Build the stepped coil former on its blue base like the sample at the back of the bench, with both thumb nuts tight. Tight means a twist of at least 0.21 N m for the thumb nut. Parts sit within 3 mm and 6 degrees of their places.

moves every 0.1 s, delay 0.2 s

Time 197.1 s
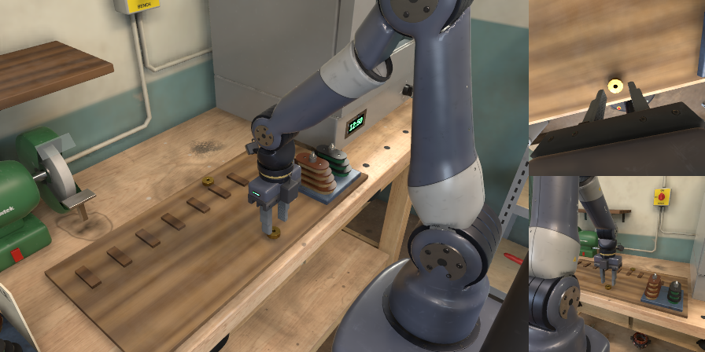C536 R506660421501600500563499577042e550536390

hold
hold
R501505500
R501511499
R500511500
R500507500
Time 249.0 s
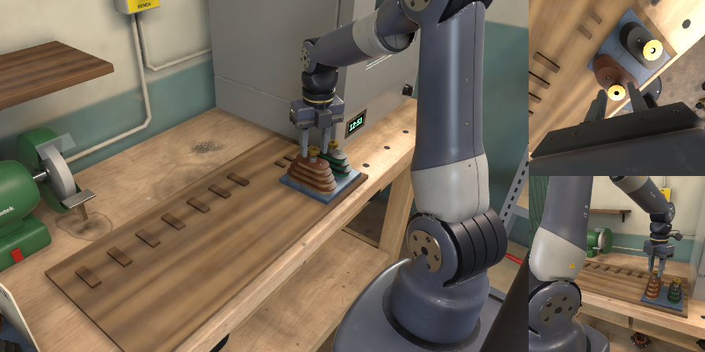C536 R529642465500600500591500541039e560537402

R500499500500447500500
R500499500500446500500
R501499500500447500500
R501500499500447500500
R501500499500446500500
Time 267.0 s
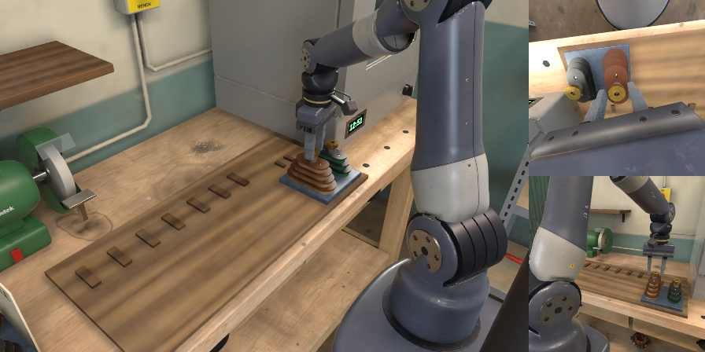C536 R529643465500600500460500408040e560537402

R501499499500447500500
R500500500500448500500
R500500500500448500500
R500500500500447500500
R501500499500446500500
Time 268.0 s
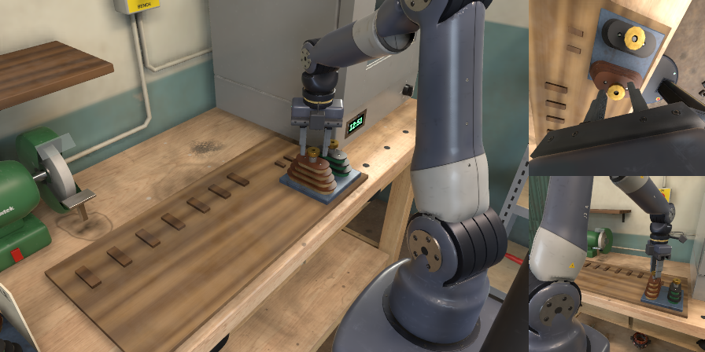C536 R529643465500600500600500502040e560537402

R501500500500446500500
R500499499500447500500
R500499499500447500500
R500500500500447500500
R501500500501446500500
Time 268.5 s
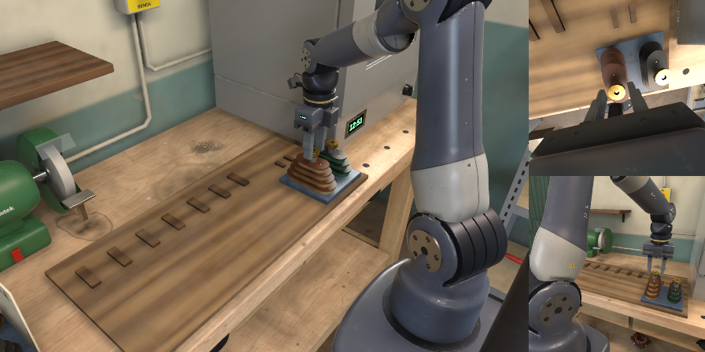C536 R529643465500600500552500585040e560537402

R501499500501447500500
R501499500500447500500
R500500500500447500500
R500500500500447500500
R500500499500446500500
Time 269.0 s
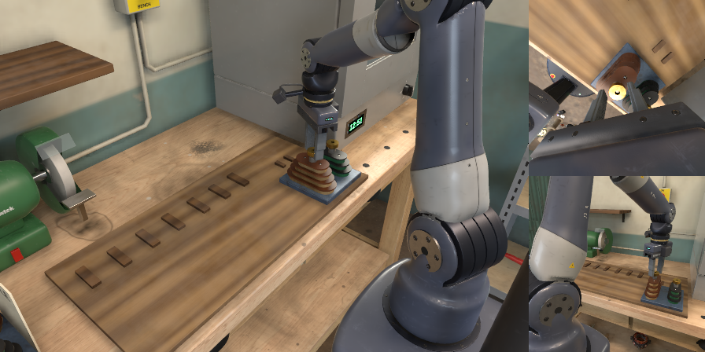C536 R529643465500600500456500590040e560537402

R500500499501447500500
R500500500501447500500
R501499500500452500460
R501500500500477500500
R501500500500505500500
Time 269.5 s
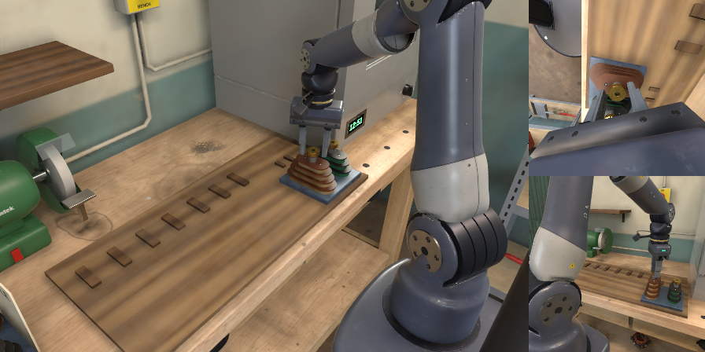C536 R528643465500600501401500511040e560537402

R501500500500531500500
R501500500500548500500
R501500500500555500500
R501500500500556500500
R501500500500554500500
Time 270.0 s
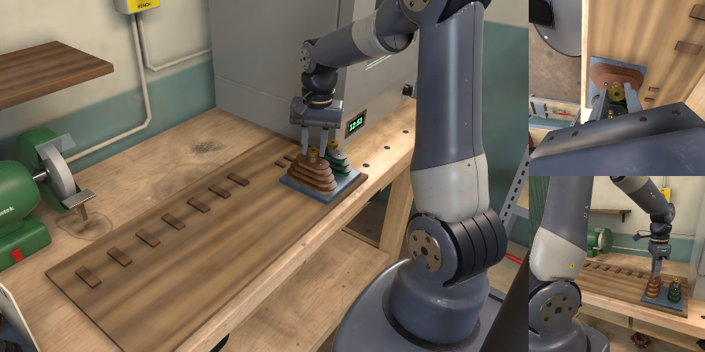C536 R528643465500600500405500530029e560537402

R502500500500555500500
R502500500500555500500
R502500499500555500500
R502500499500556500500
R502500499500555500500
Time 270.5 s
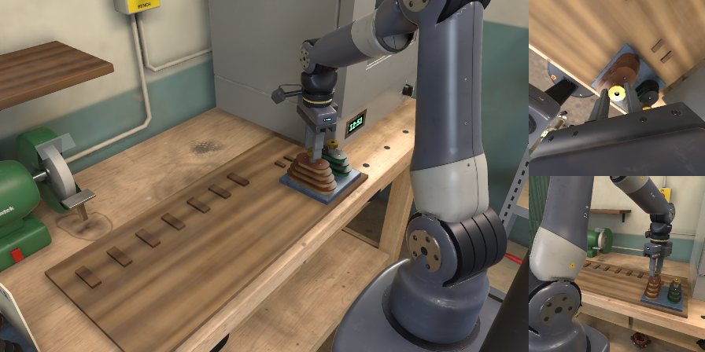C536 R528643465500600500478500597029e560537402

R502500499500555500500
R502500499500556500500
R502500499500555500500
R502500499500554500500
R502500499500556500500
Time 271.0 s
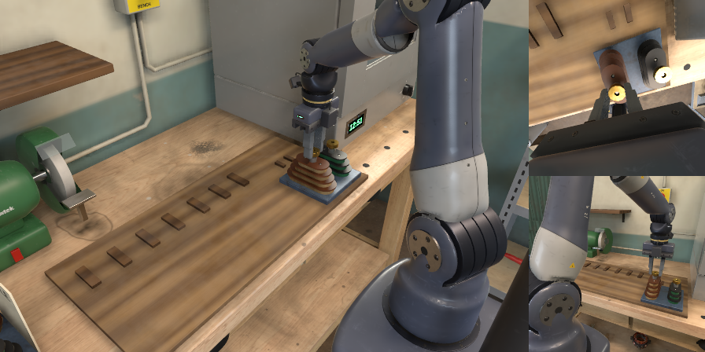C536 R528643466500600500573500568029e560537402

R502500499500556500500
R502500499500556500500
R501500499500555500500
R501500499500555501500
R501500499500555501500
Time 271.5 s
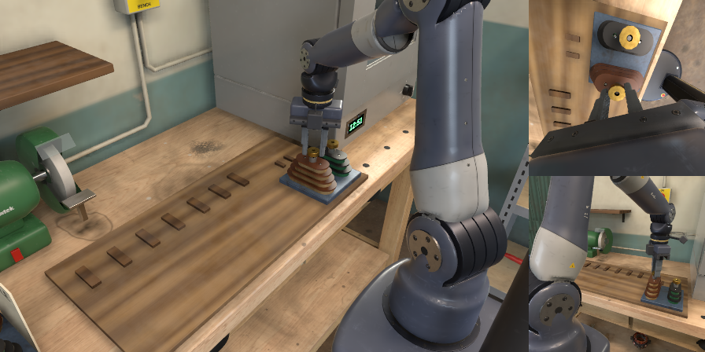C536 R529643466500600500596500472029e560537402

R501500499500555500500
R501500499500553500500
R501500499500546500500
R501500499500536500500
R500500500500520500500
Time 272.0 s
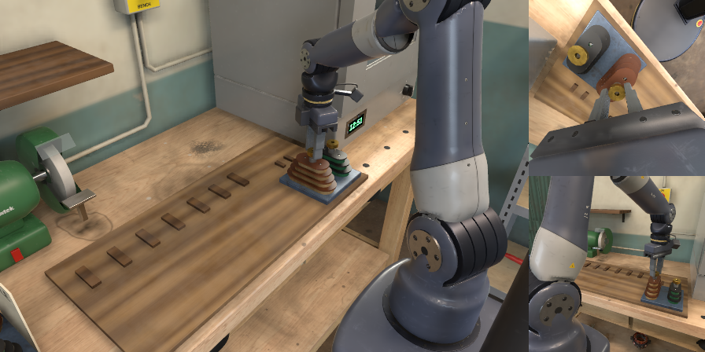C536 R529643465500600500526500403029e560537402

R500500500500507500500
hold
hold
R501500500500512500500
R501500500500524500500
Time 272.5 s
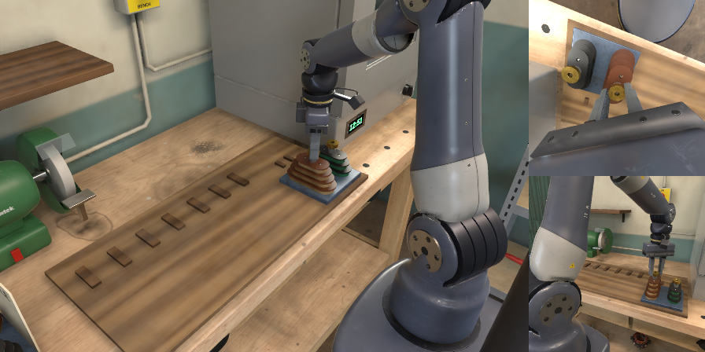C536 R529643465500600500493500400029e560537402

R501500499500530500500
R501500499500532500500
R501500499500533500500
R501500499500532500500
R500500500500530500500
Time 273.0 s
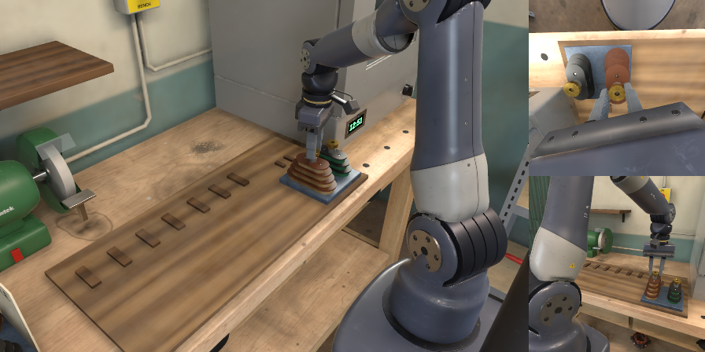C536 R529643465500600500454500411029e560537402

R500500500500524500500
R501500500500514500500
hold
hold
R501500500500501500515
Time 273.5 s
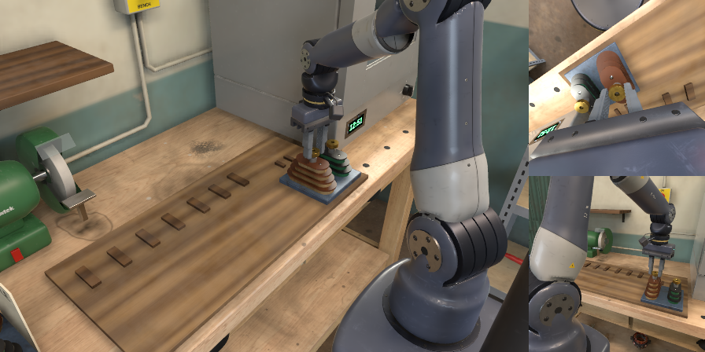C536 R529643465500600500420500440028e560537402

R501500500500501500512
hold
R500499500
hold
R500494500
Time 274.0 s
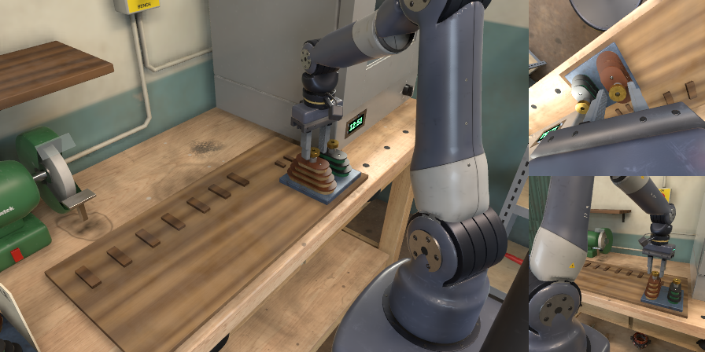C536 R529643465500600500419500442040e560537402

R500488500
R500478500
R501469500
R501467499
R501472499
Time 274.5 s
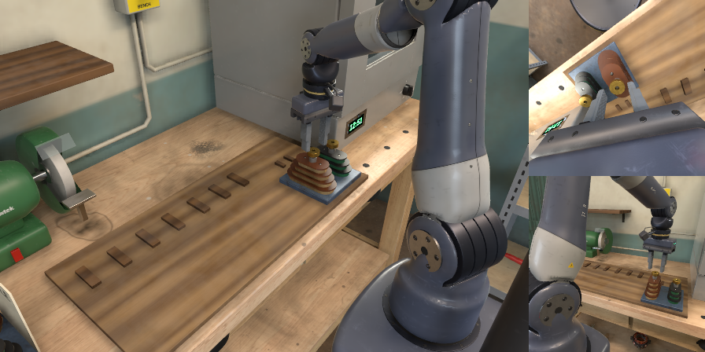C536 R529636465500600500419500442040e561536400

R500480500
R500488500
R500494500
hold
hold
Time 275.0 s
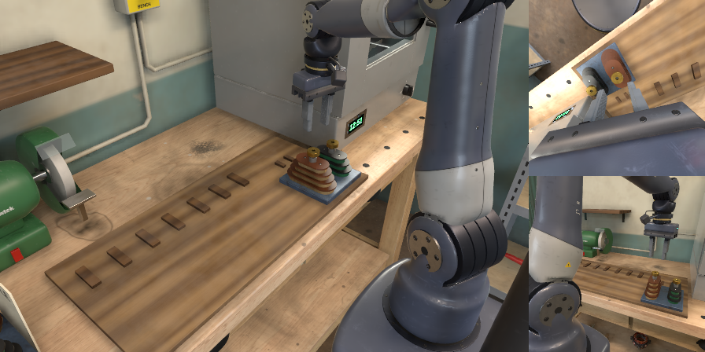C536 R529625465500600500419500442040e563535395

hold
hold
hold
hold
R501499500
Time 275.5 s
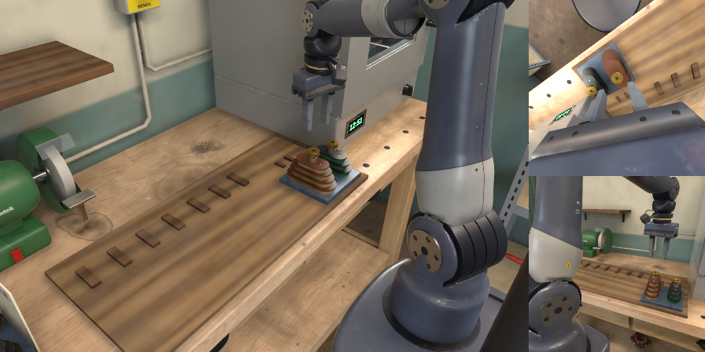C536 R529625465500600500419500442040e563535395

hold
hold
hold
hold
hold
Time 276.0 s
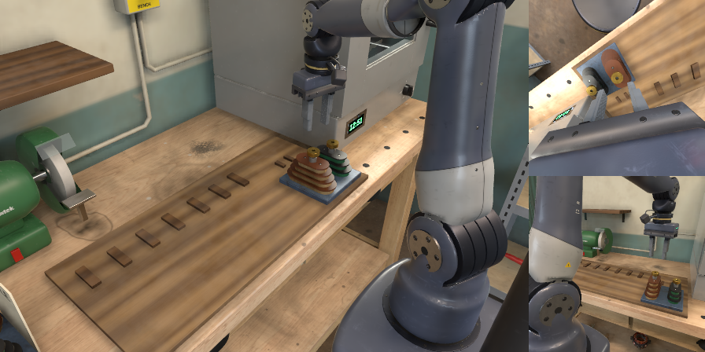C536 R529625465500600500419500442040e563535395

done
